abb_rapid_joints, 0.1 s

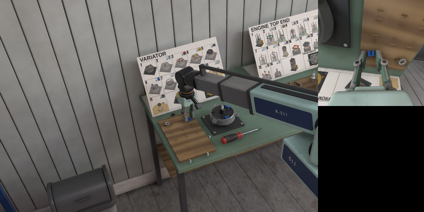R joints 73 76 132 132 0 -76 5, 260 -669 25, 0 0 -100, 98 21 0, 26. Torso joints 673. Base. Camera 714 546 1120, -20 -76 -62, -94 33 -11
MoveAbsJ [72.6,75.7,131.7,131.7,0.1,-75.8,5.1], vmax, fine, tool0;
g_MoveTo 25.8;
Set_torso [672.9];
Set_base [0.0,0.0,0.0];

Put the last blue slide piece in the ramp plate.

g_MoveTo 8.8;
Set_base [-0.1,0.0,0.0];
